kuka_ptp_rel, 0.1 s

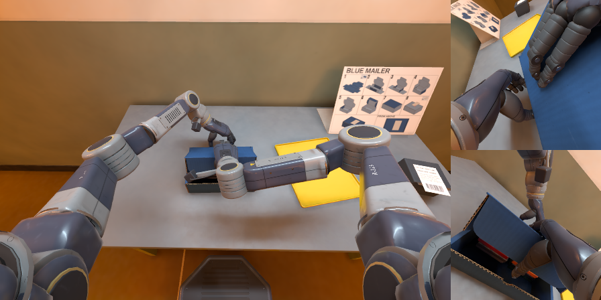R joints 16 72 -109 107 14 -82 99, 465 18 111, 26 3 -97, 96 11 26, 96, tips 14 -9 124, 21 106 124, 4 106 125, -12 102 121, -28 101 104. L joints 9 68 -73 34 102 -73 -64, 572 19 58, -21 0 -98, -12 99 2, 55, tips 15 -12 124, 22 -82 126, 3 -81 125, -13 -82 121, -27 -84 109. Torso joints 603. Base. Head 0 53. Camera 109 0 656, 60 0 -80, 0 -100 0

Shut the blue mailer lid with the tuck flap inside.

R: PTP_REL {A1 -0.01, A2 0.06, A3 0.17, A4 0.47, A5 0.11, A6 -0.49, A7 -0.03}
R: GRIP(60.0)
R: SET_thumb({thumb_x 0.3, thumb_y 9.6, thumb_z 0.4})
R: SET_index({index_x -0.1, index_y -5.4, index_z 1.0})
R: SET_middle({middle_x 0.0, middle_y -2.7, middle_z 0.3})
L: GRIP(54.5)
